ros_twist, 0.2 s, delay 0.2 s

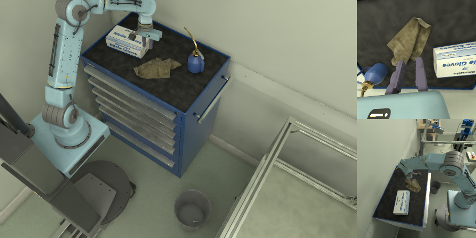R 561 -60 1122, -17 -3 -99, -17 99 0, 24. Base. Camera -229 -741 2095, 46 27 -85, 55 -84 2

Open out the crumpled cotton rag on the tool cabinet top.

twist: {linear: {x: 0.019, y: -0.132, z: -0.154}, angular: {x: -0.01, y: -0.25, z: -0.45}}
gripper: {position: 0.029}
cmd_vel: {linear: {x: 0.000, y: 0.000}, angular: {z: 0.00}}
